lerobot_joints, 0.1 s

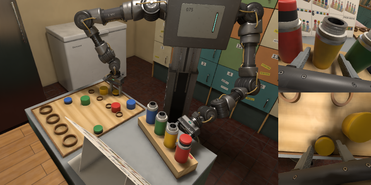R joints 42 82 -126 121 -8 -36 -57, 113 -469 796, 0 0 -100, -41 -91 0, 61. L joints 26 10 -59 77 -11 -11 27, 545 -96 859, 51 -77 -37, -83 -55 0, 74. Torso joints 853. Base. Camera 1185 -211 1550, -82 -7 -57, -11 99 3
{"right_j1.pos": 41.7, "right_j2.pos": 82.1, "right_j3.pos": -125.8, "right_j4.pos": 121.0, "right_j5.pos": -7.6, "right_j6.pos": -36.5, "right_j7.pos": -56.8, "right_grip.pos": 55, "left_j1.pos": 26.1, "left_j2.pos": 10.3, "left_j3.pos": -58.9, "left_j4.pos": 76.6, "left_j5.pos": -11.3, "left_j6.pos": -11.1, "left_j7.pos": 27.5, "left_grip.pos": 68, "t1.pos": 853.5, "forward.pos": 0.0, "left.pos": 0.0, "turn_left.pos": 0.0}

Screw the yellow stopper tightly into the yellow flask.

{"right_j1.pos": 40.9, "right_j2.pos": 80.8, "right_j3.pos": -125.9, "right_j4.pos": 119.6, "right_j5.pos": -6.4, "right_j6.pos": -36.1, "right_j7.pos": -56.7, "right_grip.pos": 55, "left_j1.pos": 26.8, "left_j2.pos": 8.5, "left_j3.pos": -59.1, "left_j4.pos": 73.6, "left_j5.pos": -11.0, "left_j6.pos": -10.2, "left_j7.pos": 27.0, "left_grip.pos": 68, "t1.pos": 853.6, "forward.pos": -0.1, "left.pos": -0.1, "turn_left.pos": 0.0}
